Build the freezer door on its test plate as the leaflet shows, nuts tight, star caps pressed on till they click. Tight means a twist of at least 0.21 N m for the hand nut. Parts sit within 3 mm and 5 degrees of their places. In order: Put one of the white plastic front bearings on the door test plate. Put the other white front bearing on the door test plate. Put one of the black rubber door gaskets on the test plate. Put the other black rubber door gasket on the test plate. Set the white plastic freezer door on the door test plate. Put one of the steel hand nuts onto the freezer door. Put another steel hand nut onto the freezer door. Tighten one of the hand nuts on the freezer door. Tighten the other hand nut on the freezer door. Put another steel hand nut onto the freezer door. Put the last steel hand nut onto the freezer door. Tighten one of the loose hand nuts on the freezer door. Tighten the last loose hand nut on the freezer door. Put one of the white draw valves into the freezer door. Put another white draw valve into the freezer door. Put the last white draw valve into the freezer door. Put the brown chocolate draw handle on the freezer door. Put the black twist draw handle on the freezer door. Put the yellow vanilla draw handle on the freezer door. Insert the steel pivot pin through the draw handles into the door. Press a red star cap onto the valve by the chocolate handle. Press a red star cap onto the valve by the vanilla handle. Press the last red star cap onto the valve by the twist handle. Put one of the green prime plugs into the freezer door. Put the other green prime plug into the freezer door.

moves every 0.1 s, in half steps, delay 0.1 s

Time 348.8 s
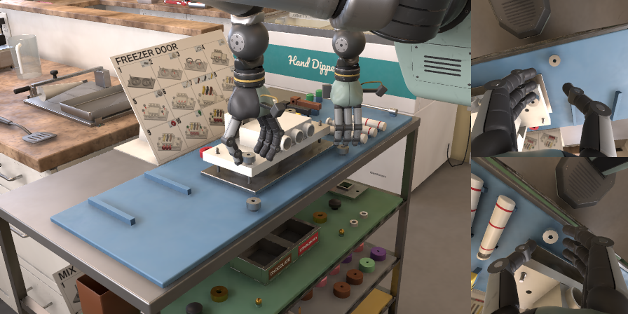C525 R564627551500600500498500400043t500469645i523530647m500530647r477529647e604515598 L505611490500600500425500434043t500531645i523470646m500471647r477470646e472512431

L502498484500412500500e498506483
L504500484500410500500e499508487
L504506484500410500500e498512489
L503518486500416500500e497518493
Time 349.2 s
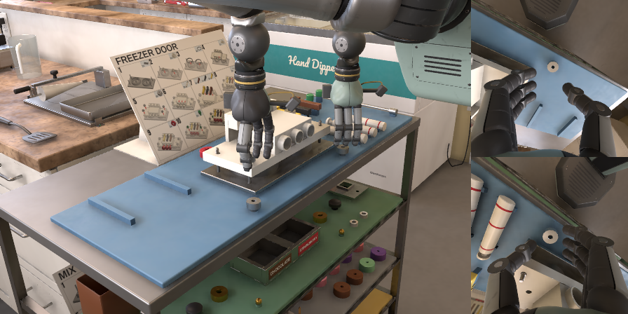C525 R564627551500600500498500400043t500469645i523530647m500530647r477529647e604515598 L505611487500600500484500401043t500531645i523470646m500471647r477470646e472513428

L502544490500440500500e496530501
L501564494500468500500e494540507
L503558497500486500500e496538509
L504542499e498528510
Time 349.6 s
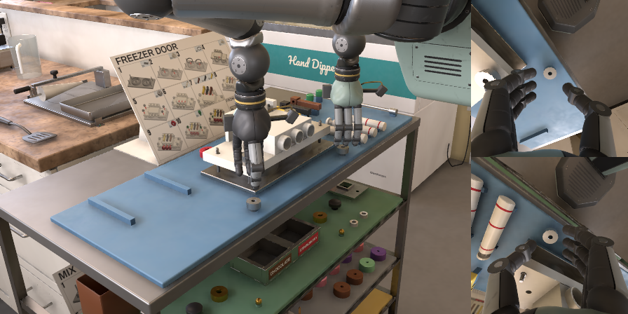C525 R564627551500600500498500400043t500469645i523530647m500530647r477529647e604515598 L505623485500600500515500401043t500531645i523470646m500471647r477470646e471521429

L504526501e498516508
L504514501
L502506498
hold
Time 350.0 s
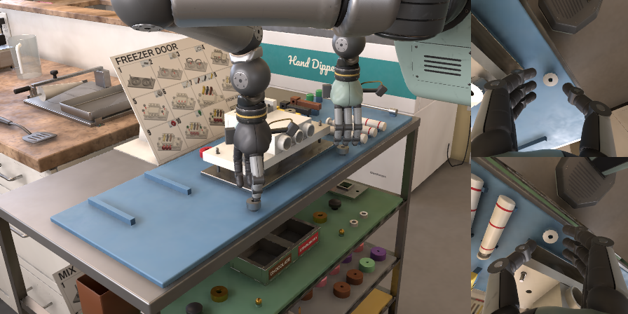C525 R564627551500600500498500400043t500469645i523530647m500530647r477529647e604515598 L505627486500600500515500401043t500531645i523470646m500471647r477470646e471523430

hold
hold
R500514498 L501514496
R499530494 L501530494
R501534494 L501534494
